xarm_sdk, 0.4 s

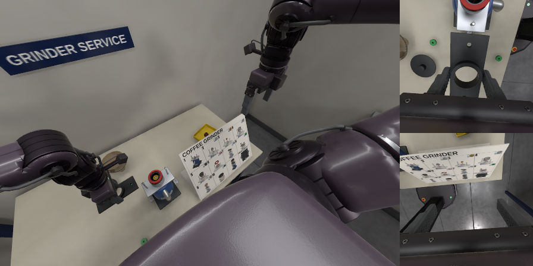R 283 -426 464, 0 0 -100, 0 -100 0, 110. L 409 102 244, 0 1 -100, -100 0 0, 57. Base. Camera 115 -48 751, 50 -39 -77, -62 -79 0
right.set_servo_cartesian([283.4, -426.2, 463.7, -180.0, 0.2, 0.0])
right.set_gripper_position(850)
left.set_servo_cartesian([409.3, 102.0, 244.4, 180.0, 0.4, -89.8])
left.set_gripper_position(441)
base.move(0.0, 0.0, 0.0)

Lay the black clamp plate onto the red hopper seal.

right.set_servo_cartesian([283.3, -426.8, 463.8, -179.9, 0.1, 0.0])
left.set_servo_cartesian([406.4, -3.9, 270.4, 179.8, 0.2, -89.9])
left.set_gripper_position(366)
base.move(0.0, -0.1, 0.0)
